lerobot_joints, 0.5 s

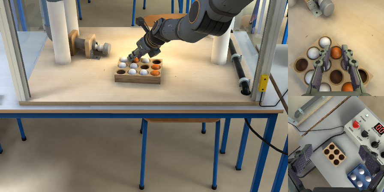R joints 6 28 103 54 -84 141, 520 -233 239, 32 46 -83, 75 -66 -7, 106. L joints 30 20 31 -14 -27 -134, 619 515 55, 53 44 -73, 64 -77 0, 29. Torso joints 870. Camera -640 479 769, 81 0 -58, 0 -100 0
{"right_j1.pos": 6.3, "right_j2.pos": 28.1, "right_j3.pos": 102.7, "right_j4.pos": 54.4, "right_j5.pos": -83.8, "right_j6.pos": 141.5, "right_grip.pos": 100, "left_j1.pos": 30.0, "left_j2.pos": 19.8, "left_j3.pos": 31.5, "left_j4.pos": -14.2, "left_j5.pos": -26.7, "left_j6.pos": -134.0, "left_grip.pos": 27, "t1.pos": 870.0}

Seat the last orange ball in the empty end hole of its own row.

{"right_j1.pos": 6.4, "right_j2.pos": 28.1, "right_j3.pos": 102.7, "right_j4.pos": 54.4, "right_j5.pos": -83.8, "right_j6.pos": 141.5, "right_grip.pos": 100, "left_j1.pos": 28.9, "left_j2.pos": 20.2, "left_j3.pos": 34.6, "left_j4.pos": -11.8, "left_j5.pos": -29.1, "left_j6.pos": -136.0, "left_grip.pos": 20, "t1.pos": 869.9}
